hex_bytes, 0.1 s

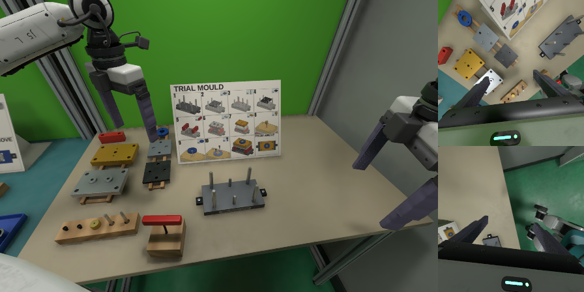R 305 290 213, 0 100 0, -22 0 -98, 128. L -227 274 398, 0 100 -1, 87 0 -49, 124. Base. Camera 510, 0 64 77, 100 0 0

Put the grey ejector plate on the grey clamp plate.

80080080080080080000087D7BB7ED7FB808633080800800800
